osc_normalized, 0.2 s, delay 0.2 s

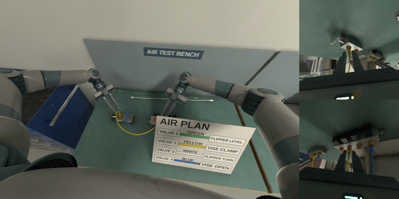R 492 -15 82, -63 37 -68, -53 -85 3, 22. L 471 289 83, -44 -59 -68, 82 -58 -2, 22. Base. Camera 131 15 726, 58 10 -80, 18 -98 0

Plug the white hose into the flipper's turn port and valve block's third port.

[0.103, -0.127, 0.063, -0.169, -0.120, -0.090, 0.66, 0.081, 0.029, 0.063, 0.197, -0.051, 0.079, 0.66, 0.000, 0.000, 0.000]
